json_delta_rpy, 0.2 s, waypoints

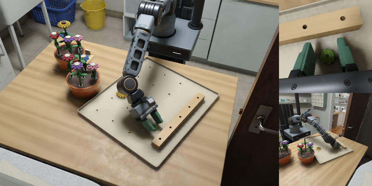R 720 168 33, 29 72 -63, 93 -37 0, 41. Base. Camera 1383 331 898, -66 -23 -71, -34 94 2

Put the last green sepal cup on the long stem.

{"arm": {"position": {"x": 0.0, "y": 0.4, "z": -4.9}, "rotation": {"roll": 0.0, "pitch": -0.1, "yaw": 0.0}}, "base": {"forward": -0.1, "left": 0.0, "turn_left": 0.0}}
